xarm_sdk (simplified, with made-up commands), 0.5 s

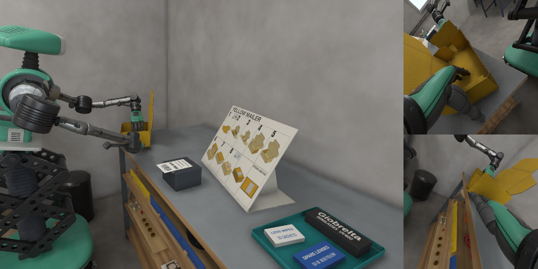R 419 -300 770, 11 29 -95, 32 90 31, 26, tips 56 104 74, 27 144 97, 4 146 109, -17 145 98, -40 123 85. L 547 53 796, 1 3 -100, 32 95 3, 96, tips 15 15 122, 21 -106 124, 4 -118 123, -13 -107 122, -27 -102 103. Base. Camera 113 -1310 1224, 54 79 -29, 83 -56 4
right.set_servo_cartesian([419.0, -300.1, 769.8, 161.9, 0.6, 160.3])
right.set_gripper_position(230)
right.move_thumb(55.7, 104.0, 74.3)
right.move_index(26.7, 143.6, 97.2)
right.move_middle(3.5, 146.4, 108.8)
right.move_ring(-17.4, 145.2, 97.6)
right.move_little(-40.2, 122.5, 85.4)
left.set_servo_cartesian([547.3, 53.1, 796.5, 178.1, 0.0, 161.2])
left.set_gripper_position(850)
left.move_thumb(15.4, 15.2, 121.9)
left.move_index(20.7, -105.7, 124.0)
left.move_middle(3.8, -117.5, 123.0)
left.move_ring(-12.8, -106.7, 121.6)
left.move_little(-27.3, -102.1, 103.4)
base.move(0.0, 0.0, 0.0)

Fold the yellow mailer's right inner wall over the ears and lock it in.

right.set_servo_cartesian([422.5, -291.5, 778.8, 164.2, 0.0, 160.8])
right.set_gripper_position(241)
right.move_thumb(55.6, 104.1, 74.2)
right.move_index(26.8, 143.4, 96.5)
right.move_middle(5.0, 150.1, 105.4)
right.move_ring(-17.4, 145.3, 97.8)
left.set_servo_cartesian([546.7, 51.5, 786.2, 177.2, -0.4, 161.2])
left.set_gripper_position(784)
left.move_thumb(15.3, 8.0, 123.7)
left.move_index(20.7, -105.6, 124.1)
left.move_middle(3.6, -98.5, 126.1)
left.move_ring(-12.7, -106.9, 121.6)
left.move_little(-27.8, -104.5, 101.8)
base.move(-0.1, -0.1, 0.0)
